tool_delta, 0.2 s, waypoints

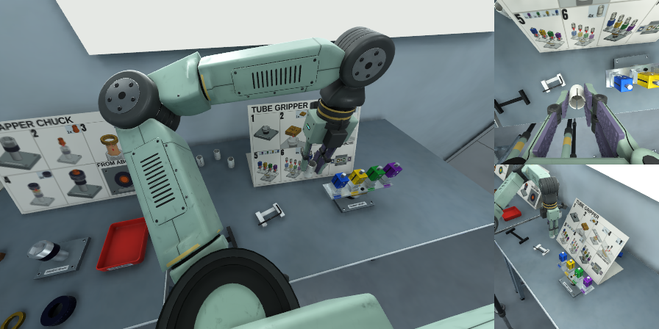R 170 324 293, 0 100 0, 100 0 8, 25. Base. Head -12 48. Camera 540, 0 74 67, 100 0 0

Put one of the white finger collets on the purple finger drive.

R501545494500500497476 B500500500 E500500
